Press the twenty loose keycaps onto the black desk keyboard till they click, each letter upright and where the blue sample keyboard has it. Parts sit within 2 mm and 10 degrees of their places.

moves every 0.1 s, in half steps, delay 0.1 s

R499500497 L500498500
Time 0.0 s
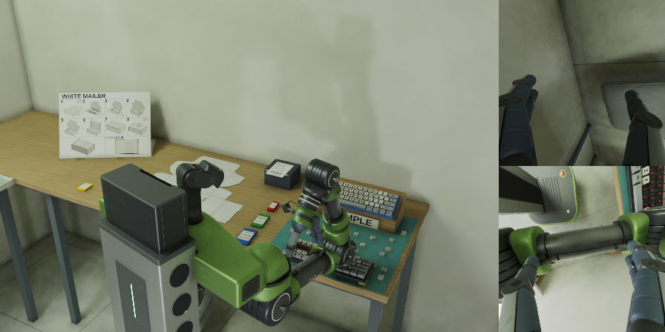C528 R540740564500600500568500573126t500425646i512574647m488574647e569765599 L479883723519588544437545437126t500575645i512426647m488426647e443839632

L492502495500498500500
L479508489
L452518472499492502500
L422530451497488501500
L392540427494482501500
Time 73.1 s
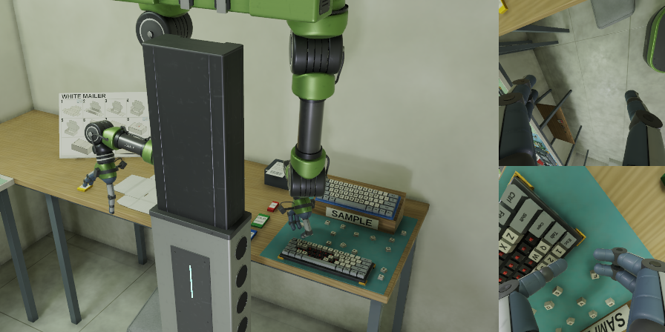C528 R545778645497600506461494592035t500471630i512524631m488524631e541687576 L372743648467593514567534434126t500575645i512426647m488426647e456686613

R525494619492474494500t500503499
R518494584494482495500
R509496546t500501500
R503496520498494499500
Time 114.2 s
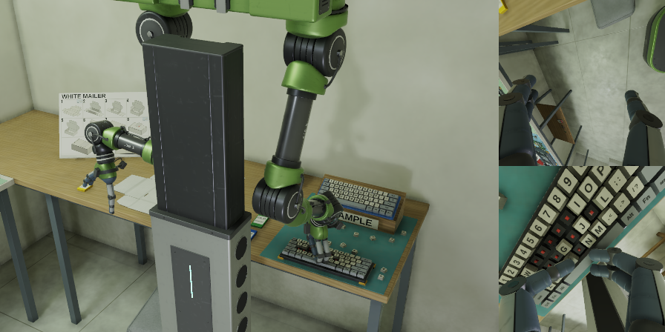C528 R557779608503599490529490405019t500482628i512518631m488518630e519679535 L372743648467593514567534434126t500575645i512426647m488426647e456686613

R524490525502496501500t500492502
R550486554503494502500t500488502i500507500m500507500
R574486578504490501500t500493501
R594490602506488502500t500498499
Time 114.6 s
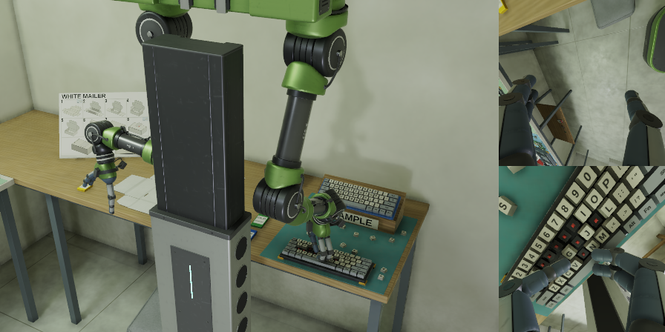C528 R560778612503600491531491405030t500475630i512522631m488522631e520680539 L372743647467593514567534434126t500575645i512426647m488426647e456686613

R607494615508486503500t500502499
R614496622508484503500
R614496622508484503500
R610496617508486503500
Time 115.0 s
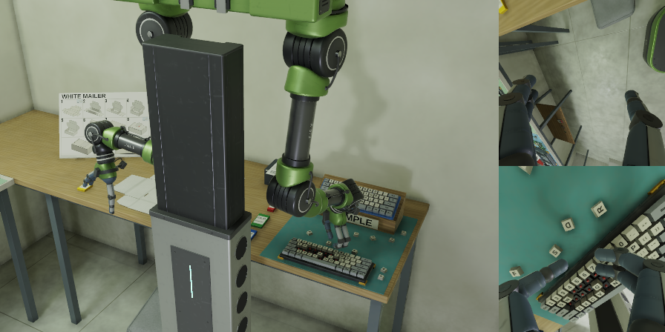C528 R576777629502600495538495408035t500473630i512525631m488525631e530686556 L372743648467593514567534434126t500575645i512426647m488426647e456686613

R600496607508486503500
R580496585
R555496560504492501500
R531498532
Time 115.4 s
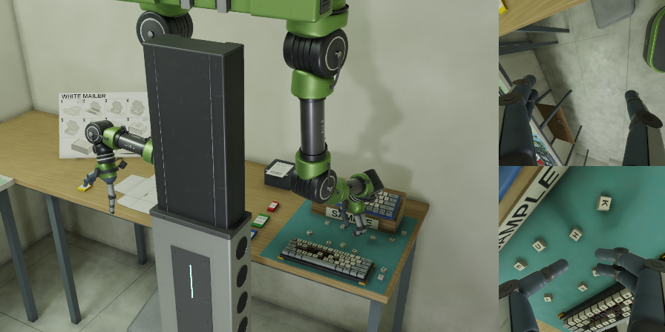C528 R593777647500600499545499411034t500473630i512525631m488525631e546687574 L372743648467593514567534434126t500575645i512426647m488426647e456686613

hold
hold
hold
hold
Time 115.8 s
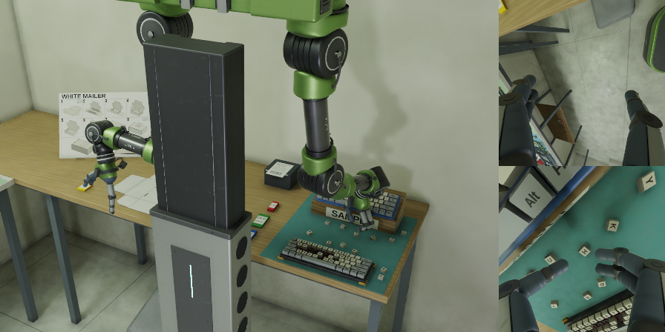C528 R596777651500600500547500411034t500474630i512525631m488525631e551686578 L372743648467593514567534434126t500575645i512426647m488426647e456686613

hold
hold
R498512499t500503500i500497500m500497500
R498526499500502500500t500502499i500498499m500498500
R498536499t500503500i500496500m500497500
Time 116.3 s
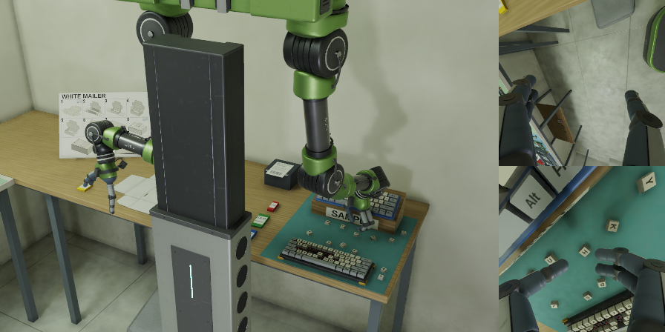C528 R597778651500600500546500411034t500474630i512525631m488525631e551686579 L372743648467593514567534434126t500575645i512426647m488426647e456686613

R500540497502504501500t500501500i500499500m500499500
R498536499t500503499i500498499m500498499
R500528497t500503500i500497500m500497500
R500518497500500500500t500501500i500498500m500499500
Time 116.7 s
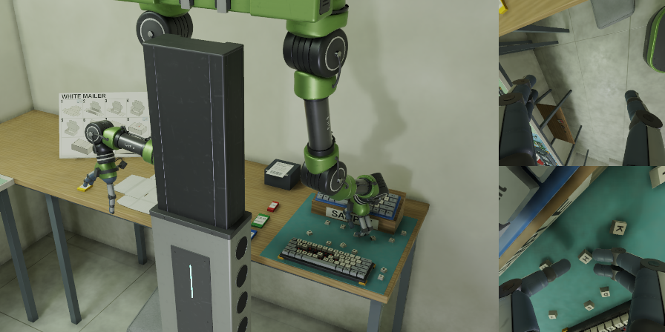C528 R596784651500600500545500411028t500477629i512522631m488522630e553685581 L372743648467593514567534434126t500575645i512426647m488426647e456686613

Rt500503499i500497499m500498499
Rt500501500i500499500m500499500
Rt500503499i500498499m500498500
Rt500504501i500496501m500496501
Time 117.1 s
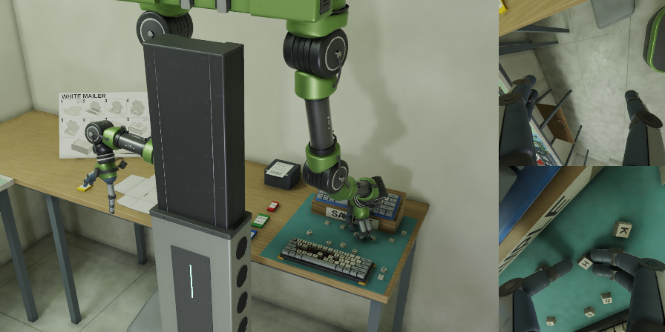C528 R596786651500600500545500411023t500480629i512519630m488520630e554685582 L372743648467593514567534434126t500575645i512426647m488426647e456686613

Rm500496501
Rt500504501i500496501m500496501
Rt500505500i500495500m500495500
Rt500505500i500495500m500495500
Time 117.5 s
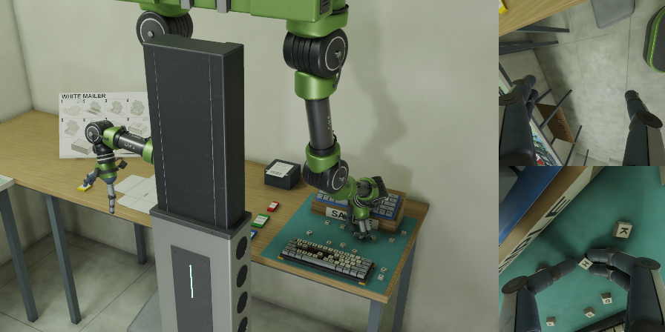C528 R596786651500600500545500411015t500484629i512515631m488516631e554685582 L372743648467593514567534434126t500575645i512426647m488426647e456686613

Rt500505500i500495500m500495500
Rt500501499i500499499m500499499
Rt500503498i500498498m500497498
R498500499t500504497i500497497m500496497
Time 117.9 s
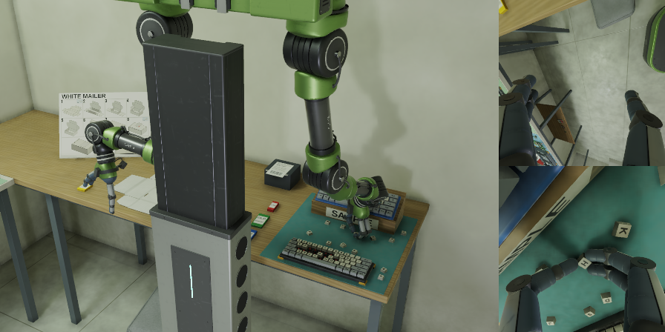C528 R596786651500600500545500411010t500486630i512513631m488514632e554685582 L372743648467593514567534434126t500575645i512426647m488426647e456686613

hold
Ri500496498
hold
hold
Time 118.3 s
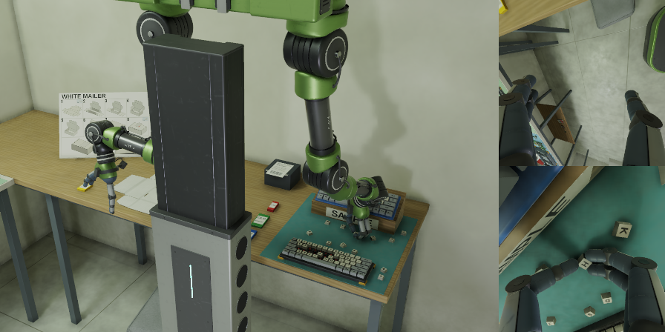C528 R596786651500600500545500411009t500487629i512513631m488514631e554685582 L372743648467593514567534434126t500575645i512426647m488426647e456686613

R498496499
R498490499
R498480499
R498468499500496500500t500502500i500498499
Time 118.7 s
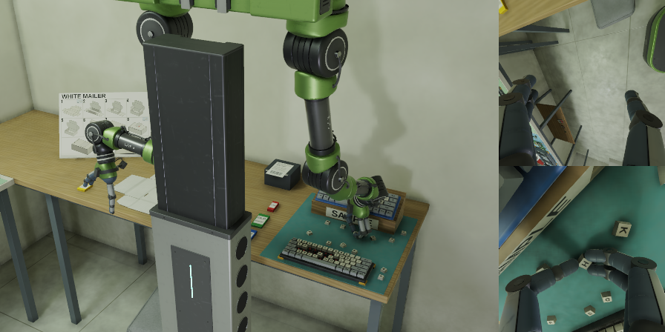C528 R596785651500600500545500411009t500487628i512513631m488514631e554685582 L372743648467593514567534434126t500575645i512426647m488426647e456686613

R501458498501484498500
R500454497500470500500
R501460498498452499500
R500468500498440499500
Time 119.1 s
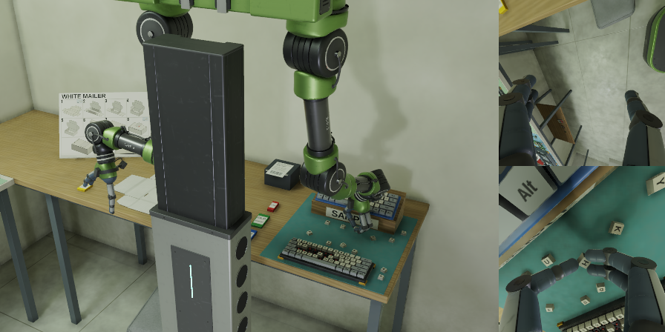C528 R596779651500600500554500416009t500487629i512513631m488514631e552686580 L372743648467593514567534434126t500575645i512426647m488426647e456686613

R500480500498430499500
R498488499498426499500
R498494499500424500500
R500496497500422500500t500502499i500497499
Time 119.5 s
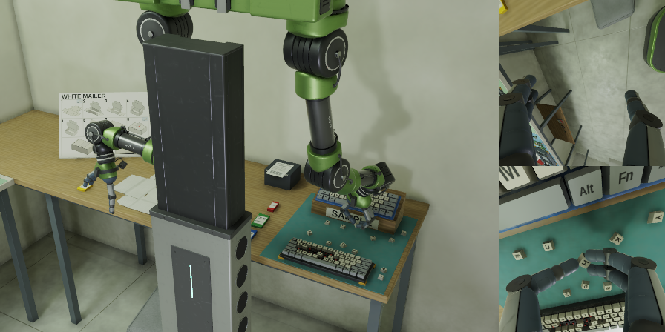C528 R596776652502600500582498442009t500487629i512512631m488514631e556685583 L372743648467593514567534434126t500575645i512426647m488426647e456686613

R498498496500422500500
R496498495498422499500
R489498487498424499500
R481498479498424499500
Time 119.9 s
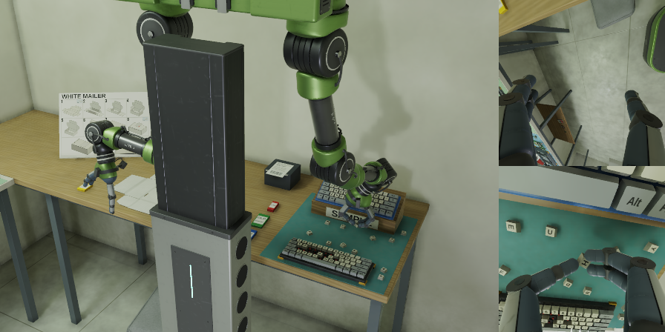C528 R596776651502600500598498482008t500487629i512512631m488514631e560683589 L372743648467593514567534434126t500575645i512426647m488426647e456686613

R470498463498424499500
R461498455498424499500
R457498447500424500500
R457500444501424498500
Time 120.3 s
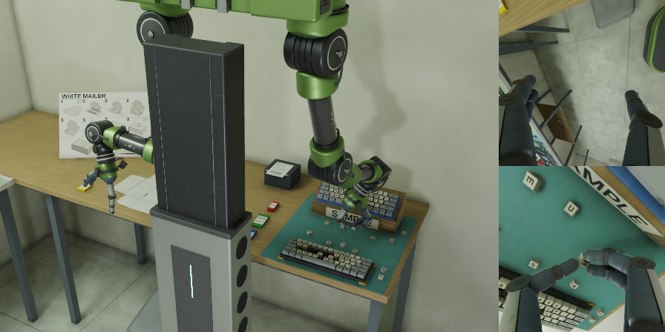C528 R592776646503600501597497525008t500487629i512512631m488514631e558683589 L372743648467593514567534434126t500575645i512426647m488426647e456686613

R453500442501424498500
R453500442501424498500
R452498443500422497500
R453500442500422500500
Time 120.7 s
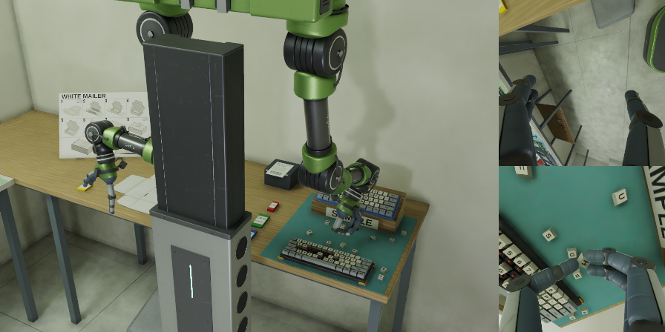C528 R584776637503600503577495563008t500487629i512512631m488514631e551685582 L372743648467593514567534434126t500575645i512426647m488426647e456686613

R455500443501422498500
R453500442500424500500
R455498443501424498500
R453498442501424498500
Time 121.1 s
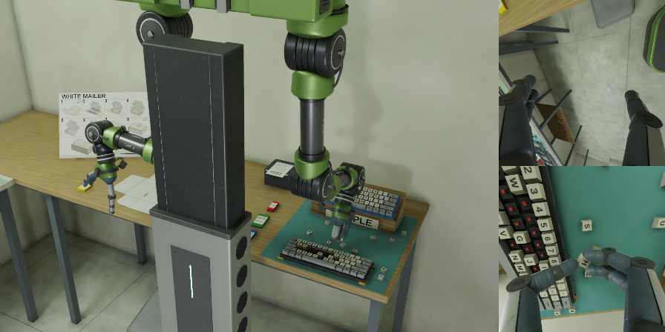C528 R577776628502600505543495590008t500487629i512512631m488514631e544687573 L372743648467593514567534434126t500575645i512426647m488426647e456686613

R455500443501424498500
R455500443501424498500
R458500445502428501500
R460500449502434501500
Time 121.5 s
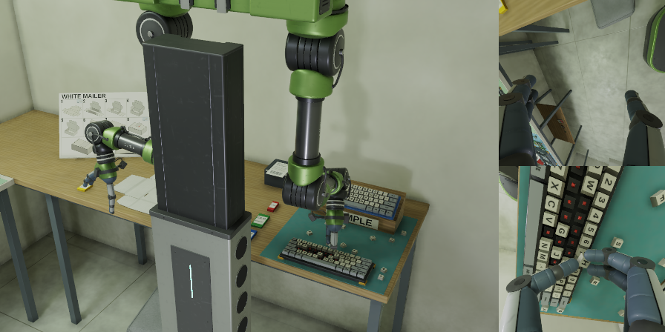C528 R569776619500600506502494600008t500487629i512512631m488514631e538687562 L372743648467593514567534434126t500575645i512426647m488426647e456686613

R469500461502448501500
R478500472500462500500
R487500483500478500500
R494500491
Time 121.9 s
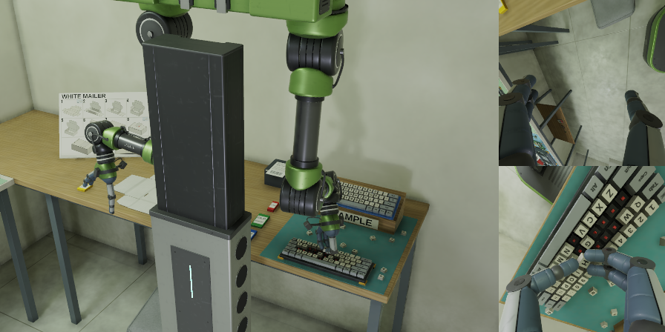C528 R565776613498600506474493596008t500487629i512512631m488514631e535686552 L372743648467593514567534434126t500575645i512426647m488426647e456686613

hold
hold
hold
R501504498
R501510498501498498500
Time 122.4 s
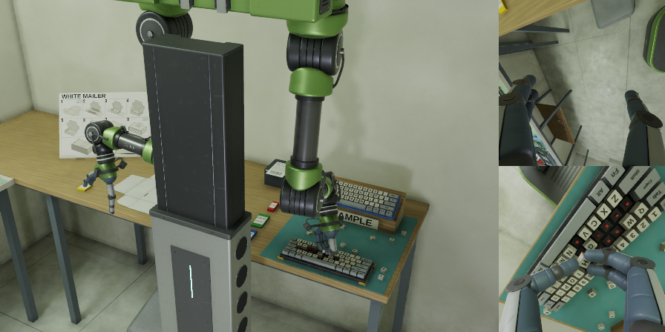C528 R564776612498600506471493595008t500487629i512512631m488514631e535685550 L372743648467593514567534434126t500575645i512426647m488426647e456686613

R501514498
R498516499
R498514499
R498512499t500501499i500499499m500497498
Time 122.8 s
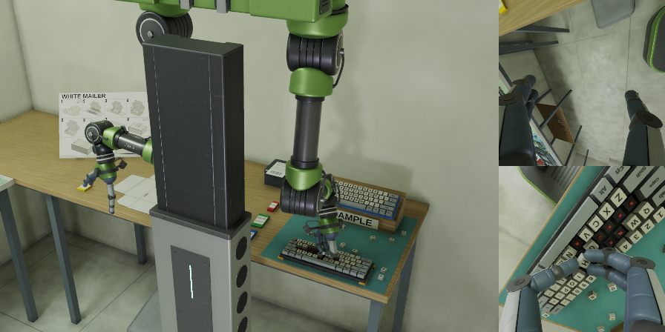C528 R564778612498600507470493595008t500487629i512512631m488514631e535685551 L372743648467593514567534434126t500575645i512426647m488426647e456686613

R501506498t500501500i500499500m500499500
Rt500499500i500501500m500501500
Rt500498500i500502500m500503500
Rt500496500i500504500m500504500
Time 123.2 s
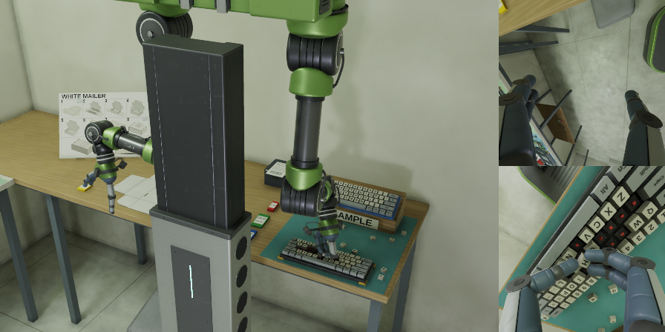C528 R564779612498600507470493595009t500487629i512512631m488514631e535686551 L372743648467593514567534434126t500575645i512426647m488426647e456686613

Rt500495500i500505500m500505500
Ri500505500m500502500
hold
hold
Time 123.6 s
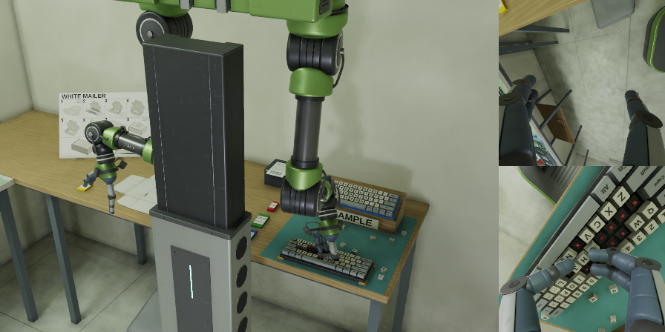C528 R564779612498600507470493595019t500482629i512518631m488518631e535686551 L372743648467593514567534434126t500575645i512426647m488426647e456686613

R500494500
R498490499
R498490499
hold
hold
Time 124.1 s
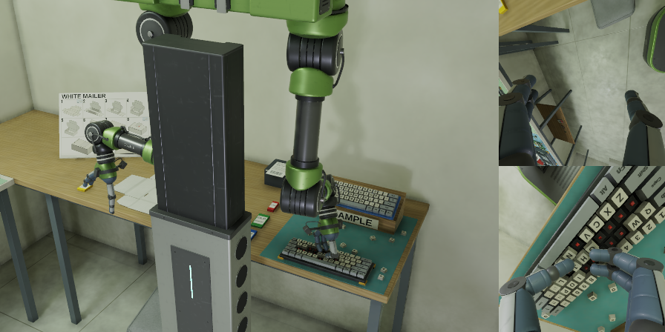C528 R564778612498600507470493595020t500481629i512518631m488518631e535685551 L372743648467593514567534434126t500575645i512426647m488426647e456686613

hold
hold
R499498509502500501500
R495498516503500502500
R492500524506500502500
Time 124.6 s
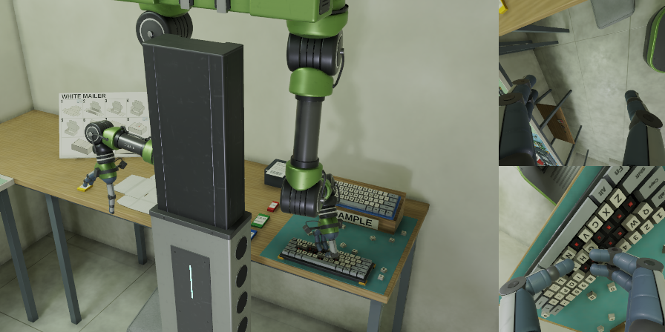C528 R564778613498600507470493595020t500481629i512518631m488518631e535685551 L372743648467593514567534434126t500575645i512426647m488426647e456686613

R492502524506500502500
R494506518
R497510510
R499512504
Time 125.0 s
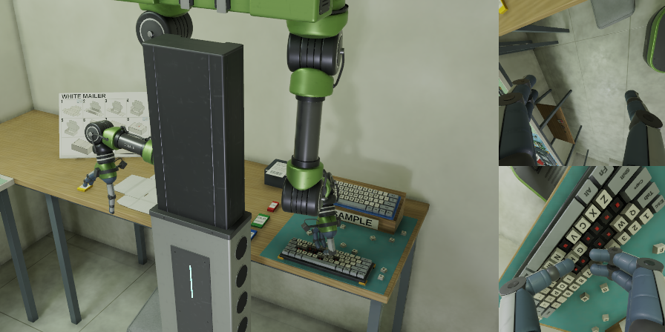C528 R563778616497599510470490595020t500481629i512518631m488518631e536686552 L372743648467593514567534434126t500575645i512426647m488426647e456686613

R500510500
hold
Rt500499501
hold
hold
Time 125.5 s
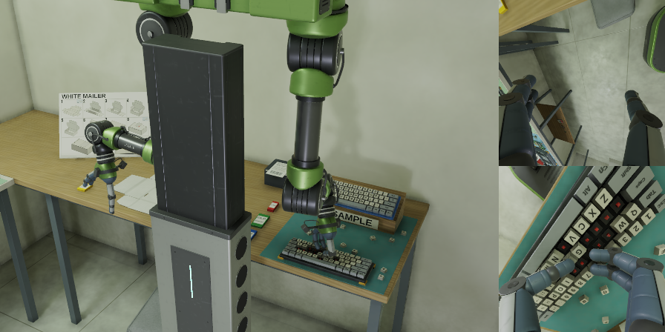C528 R563779617497599510470490595019t500482629i512518631m488518631e536686553 L372743648467593514567534434126t500575645i512426647m488426647e456686613

R497498510500490500500t500494502i500503500m500504500
R496492526497478500500t500493502i500504500
R491488557496458499500t500489502i500506500m500507500
R485486585494438498500t500492500
R481488612494416495500t500498499
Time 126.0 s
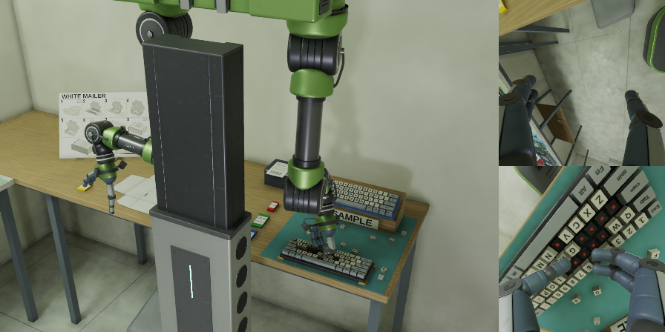C528 R562778620496600508460491591029t500475630i512522631m488522631e538686556 L372743648467593514567534434126t500575645i512426647m488426647e456686613

R476492628493404493500
R475496630493402493500
R476496618495410494500t500502500
R482498590496430495500t500501500
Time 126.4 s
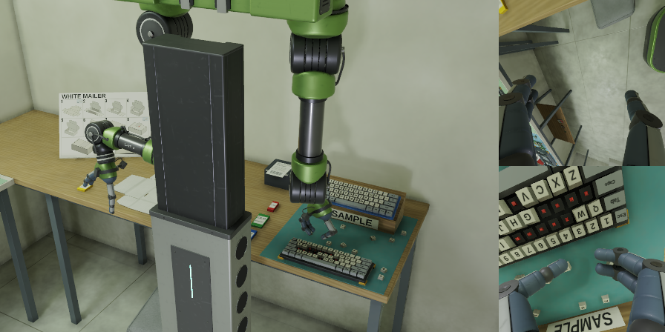C528 R559777640497600502422496562035t500473630i512525631m488525631e541687570 L372743648467593514567534434126t500575645i512426647m488426647e456686613

R487498562499450494500
R493498534501472496500
R497498515501486498500
hold
